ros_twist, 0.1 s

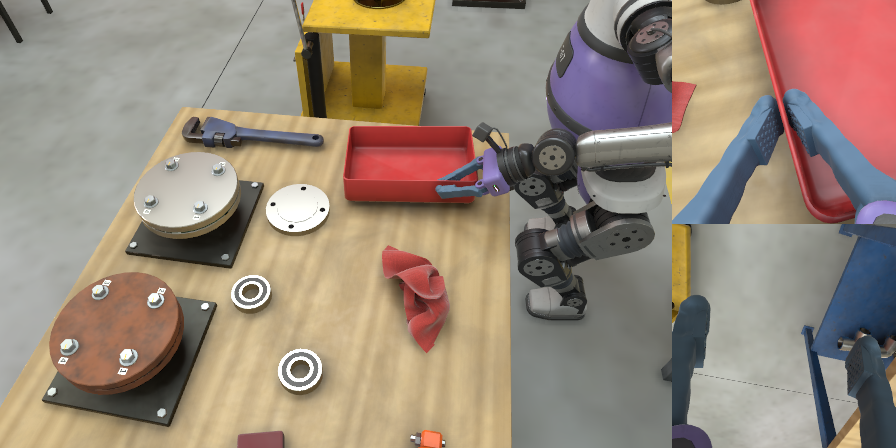R 445 6 200, 0 0 -100, 0 100 0, 100. L 433 548 59, 84 0 -55, 0 -100 0, 2. Camera 455 1271 809, 17 -62 -77, -98 -20 -6

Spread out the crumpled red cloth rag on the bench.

right_twist: {linear: {x: 0.000, y: 0.000, z: 0.000}, angular: {x: 0.00, y: 0.00, z: 0.00}}
right_gripper: {position: 0.100}
left_twist: {linear: {x: 0.030, y: 0.006, z: 0.196}, angular: {x: 0.07, y: -0.07, z: 0.01}}
left_gripper: {position: 0.000}
